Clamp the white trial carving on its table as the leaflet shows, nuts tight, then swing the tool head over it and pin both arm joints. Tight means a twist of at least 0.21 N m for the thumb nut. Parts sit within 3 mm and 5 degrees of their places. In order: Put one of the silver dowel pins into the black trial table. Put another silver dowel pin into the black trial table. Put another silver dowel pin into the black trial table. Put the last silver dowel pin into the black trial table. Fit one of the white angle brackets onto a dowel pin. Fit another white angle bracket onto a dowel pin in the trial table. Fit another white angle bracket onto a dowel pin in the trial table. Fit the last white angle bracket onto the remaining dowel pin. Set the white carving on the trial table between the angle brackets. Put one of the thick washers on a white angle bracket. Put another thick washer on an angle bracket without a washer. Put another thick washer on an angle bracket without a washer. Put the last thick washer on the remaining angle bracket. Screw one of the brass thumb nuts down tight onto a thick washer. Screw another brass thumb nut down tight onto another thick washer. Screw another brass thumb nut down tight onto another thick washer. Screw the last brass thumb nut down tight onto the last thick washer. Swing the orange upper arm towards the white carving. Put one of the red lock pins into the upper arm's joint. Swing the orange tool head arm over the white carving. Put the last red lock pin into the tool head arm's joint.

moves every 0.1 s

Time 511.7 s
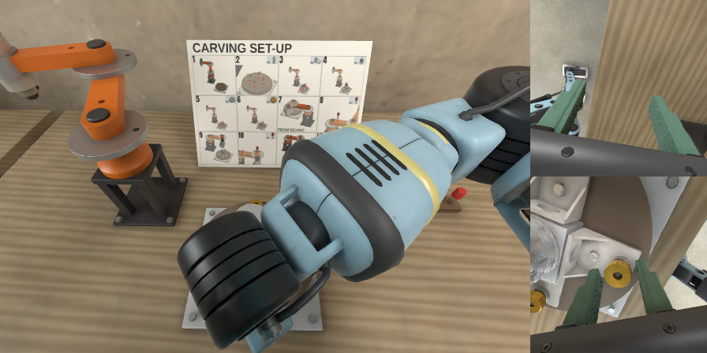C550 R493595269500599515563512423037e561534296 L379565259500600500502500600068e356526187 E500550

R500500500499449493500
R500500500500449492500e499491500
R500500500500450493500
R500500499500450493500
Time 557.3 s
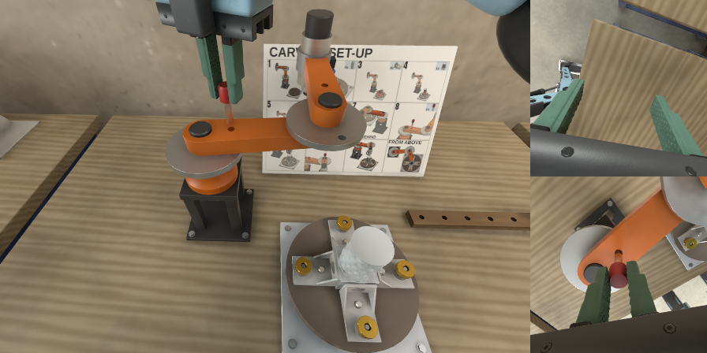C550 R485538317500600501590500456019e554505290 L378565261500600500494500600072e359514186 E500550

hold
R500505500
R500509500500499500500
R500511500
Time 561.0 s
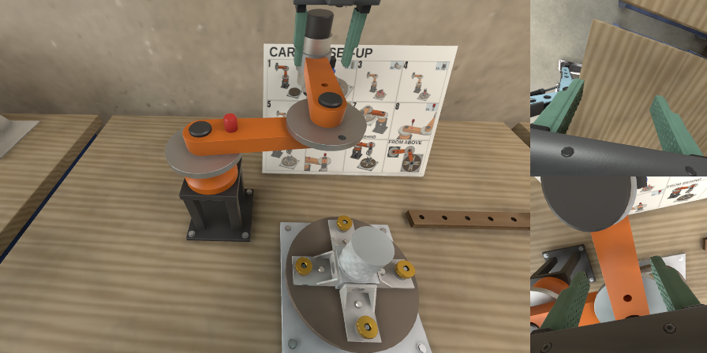C550 R521538343500600500600500500072e572505289 L378565261500600500494500600072e359514186 E500550

hold
hold
R500505499
R500512499
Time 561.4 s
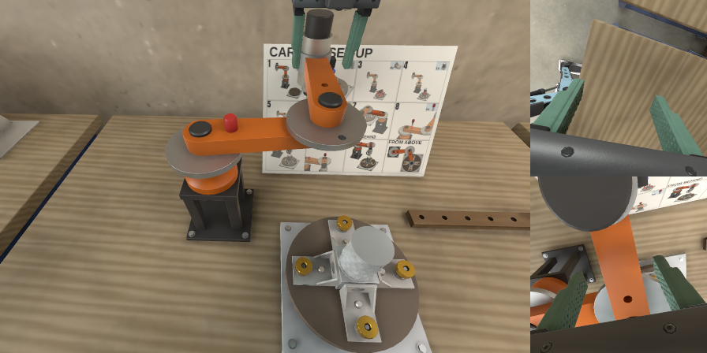C550 R521540343500600500600500500072e573506289 L378565261500600500494500600072e359514186 E500550

R501516499500501499500
R501516499
R500513500
R500506500
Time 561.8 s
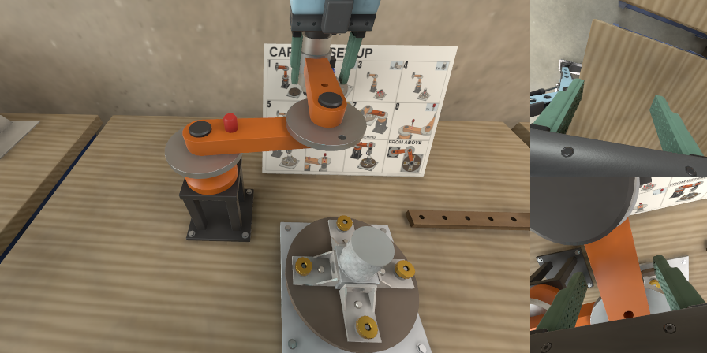C550 R521546342501600500600499499072e575509290 L378565261500600500494500600072e359514186 E500550

hold
hold
hold
R500500500500500500460
R500500500500500500460
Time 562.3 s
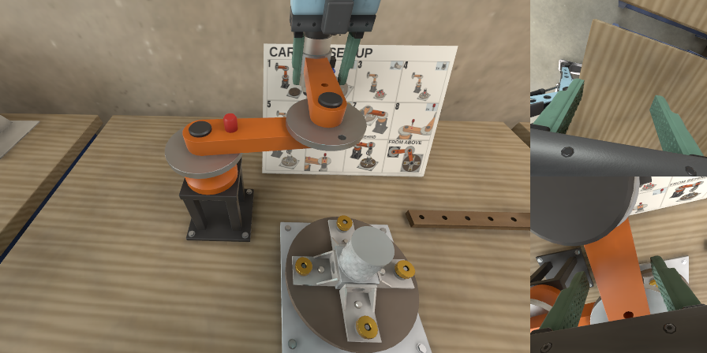C550 R521546342501600501600499499060e575509290 L378565261500600500494500600072e359514186 E500550

R500500500500500500460
R500500500500500500460
R500500500500500500460
R500500500500500500490
R501500500500502500490
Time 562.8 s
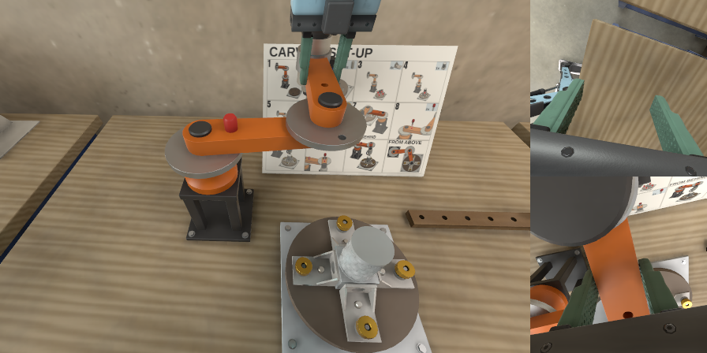C550 R521546342501600501600499499043e575509290 L378565261500600500494500600072e359514186 E500550

R504500500500506500490
R508500499500511500500
R512500498500515500500
R514500498500518500500
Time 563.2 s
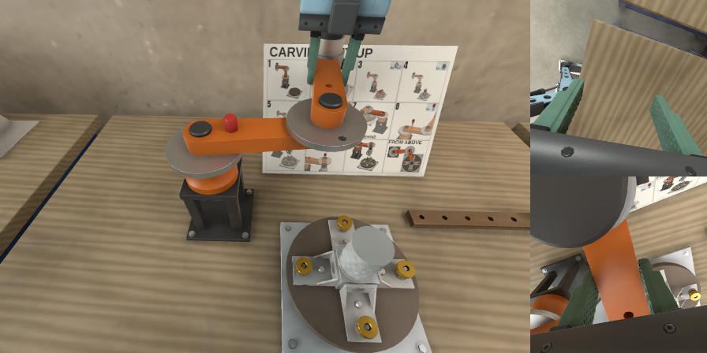C550 R525546342500600500598500481044e578509290 L378565261500600500494500600072e359514186 E500550

R515500497500518500500
R515500496500518500500
R514500495500518500500
R514500495500518500500
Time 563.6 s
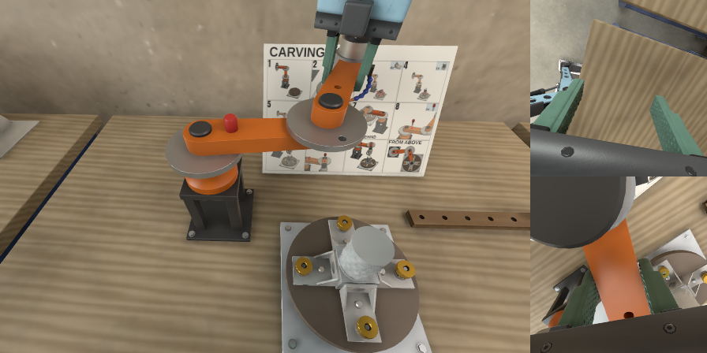C550 R531546340500600501589500454044e584508288 L378565261500600500494500600072e359514186 E500550

R513500494500517500500e513495494
R512500493500517500500
R512500492500518500500
R512500491500518500500
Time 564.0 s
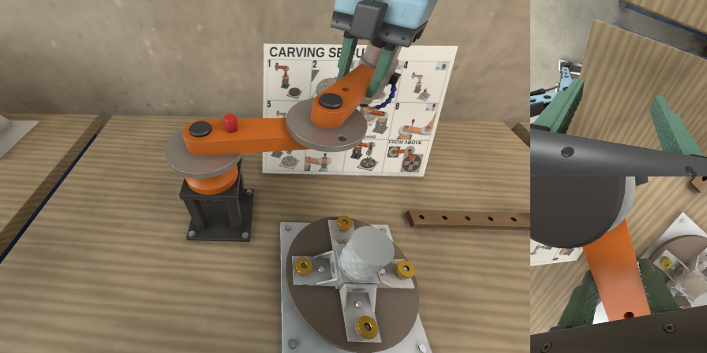C550 R536546336500600501573500431044e591507285 L378565261500600500494500600072e359514186 E500550

R511500490499518500500
R510500489499518500500
R509500489500518500500
R508500488500517500500
